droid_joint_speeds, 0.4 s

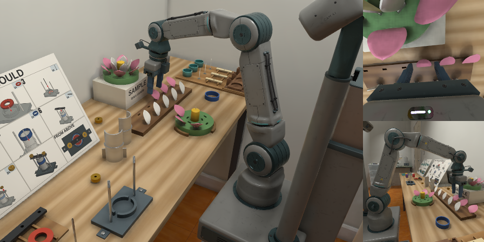R joints 15 15 6 95 0 66 -13, 546 -81 63, 8 1 -100, 7 -100 0, 57. Torso joints 260. Camera -120 901 649, 41 -75 -52, -86 -51 6

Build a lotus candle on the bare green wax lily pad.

[0.00, 0.04, -0.01, 0.10, 0.00, -0.13, -0.01, 0.49, 0.000]
